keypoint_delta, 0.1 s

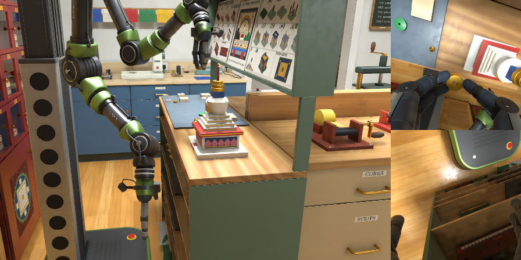R -144 590 962, 4 98 21, 2 -21 98, 126, tips 0 -88 137, 12 87 138, -12 87 138. L 25 143 1271, 0 100 0, 35 0 -94, 19, tips 0 19 145, 12 -17 146, -12 -18 147. Base. Camera 1277, 0 30 95, 100 -1 0

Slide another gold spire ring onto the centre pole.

R500500500t500500500i500500500m500500500 L523469443495499512505500484t500491497i500506498m500507498 B500500500
